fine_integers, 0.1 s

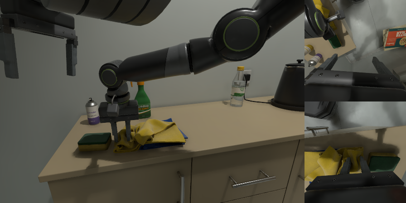R 632 -55 39, 10 -9 -99, 72 69 1, 28. L 667 103 266, 10 11 -99, -21 97 9, 110. Camera 299 244 286, 55 -79 -29, -83 -56 -4
63170,-5462,3910,11877,27662,-635,2788,66743,10285,26607,-3107,30078,1574,11000

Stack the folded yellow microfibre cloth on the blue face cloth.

62720,-5593,5897,11977,27872,-464,2788,66726,10281,26610,-3103,30075,1591,11000
